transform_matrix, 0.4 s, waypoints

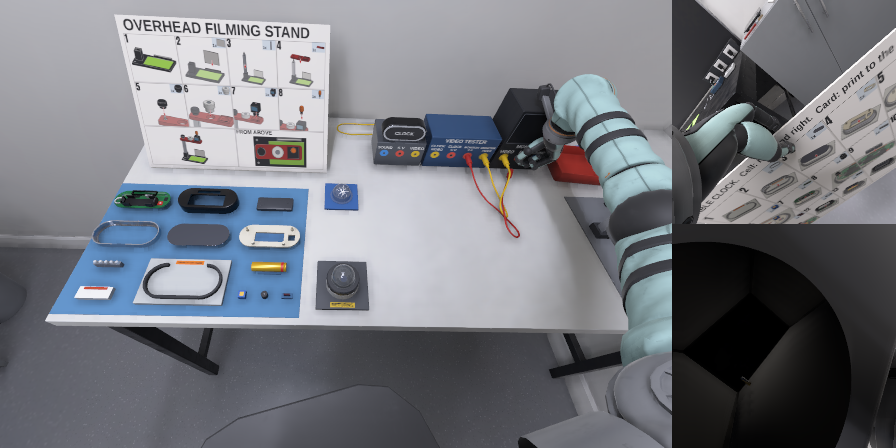R 551 -597 833, 25 43 -87, -21 -85 -48, 0, tips 13 34 90, 16 42 92, 6 38 53. L -127 631 768, 0 -1 -100, 0 -100 1, 0, tips 12 -38 103, 17 -48 105, 3 -48 105. Base. Head -14 46. Camera 155 -20 1318, 55 -17 -82, -24 -97 4
right matrix: 0.944 -0.214 0.252 0.551 -0.307 -0.850 0.428 -0.597 0.123 -0.482 -0.868 0.833; gripper: 0.000; thumb: 0.013 0.034 0.090; index: 0.016 0.042 0.092; middle: 0.006 0.038 0.053
left matrix: 1.000 -0.005 -0.005 -0.127 -0.005 -1.000 -0.012 0.631 -0.005 0.012 -1.000 0.768; gripper: 0.000; thumb: 0.012 -0.038 0.103; index: 0.017 -0.048 0.105; middle: 0.003 -0.048 0.105
base: 0.000 0.000 0.000
head: -0.250 0.798

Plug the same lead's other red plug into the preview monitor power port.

right matrix: 0.944 -0.213 0.253 0.509 -0.306 -0.851 0.426 -0.595 0.124 -0.480 -0.869 0.837; gripper: 0.007; thumb: 0.014 0.025 0.091; index: 0.014 0.054 0.092; middle: 0.006 0.037 0.061
left matrix: 1.000 -0.014 -0.004 -0.127 -0.014 -1.000 -0.009 0.631 -0.004 0.009 -1.000 0.769; thumb: 0.017 -0.063 0.090; index: 0.016 -0.030 0.096; middle: 0.004 -0.037 0.099
